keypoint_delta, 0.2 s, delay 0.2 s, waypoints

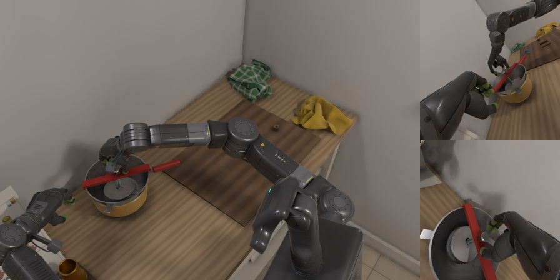R -294 960 811, 2 99 11, -87 -3 49, 45, tips 15 17 125, 23 77 125, 6 77 125, -10 40 66, -22 40 58. L -391 910 614, 11 88 45, -22 47 -86, 22, tips 15 -28 124, 21 -65 126, 4 -65 125, -12 -66 122, -28 -68 109. Base. Camera 1125, 0 72 70, 100 0 0

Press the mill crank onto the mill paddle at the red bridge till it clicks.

R503464501498501499498501499t499500500i500501500m500500500r500500500l501499501 L500500500501498504499502496t500500500i500499499m499500500r500500499l500500500 B500501500
